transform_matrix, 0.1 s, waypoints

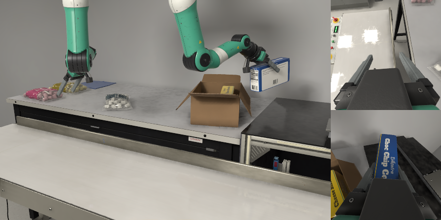R 430 -501 368, 69 -50 -52, -58 -81 0, 54. L 180 422 257, 11 62 -78, 99 -16 0, 80. Base. Camera -1082 -534 581, 91 32 -27, 33 -94 -1
right matrix: 0.427 -0.584 0.691 0.430 -0.303 -0.812 -0.499 -0.501 0.852 0.004 -0.524 0.368; gripper: 0.054
left matrix: 0.123 0.987 0.105 0.180 0.768 -0.162 0.620 0.422 0.628 0.005 -0.778 0.257; gripper: 0.080
base: 0.000 0.000 0.000

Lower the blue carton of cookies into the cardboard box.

right matrix: 0.499 -0.295 0.815 0.506 -0.151 -0.956 -0.253 -0.354 0.854 0.003 -0.521 0.371; gripper: 0.053
left matrix: 0.123 0.987 0.105 0.180 0.768 -0.162 0.619 0.422 0.628 0.004 -0.778 0.257
base: 0.000 0.001 0.000
